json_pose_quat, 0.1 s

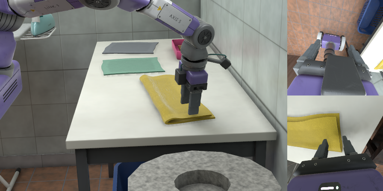R 57 -671 828, 23 6 -97, -94 -25 -24, 48. L 429 -13 1016, 0 0 -100, 0 -100 0, 94. Camera -1184 -518 1268, 95 -2 -31, -3 -100 -3
{"right": {"position": [0.057, -0.671, 0.828], "rotation": [0.096, -0.787, 0.604, -0.075], "gripper": 0.048}, "left": {"position": [0.429, -0.013, 1.016], "rotation": [0.000, 1.000, 0.000, 0.000], "gripper": 0.094}}

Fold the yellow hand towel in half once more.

{"right": {"position": [0.058, -0.672, 0.810], "rotation": [0.095, -0.787, 0.604, -0.076]}, "left": {"position": [0.429, -0.013, 1.015]}}
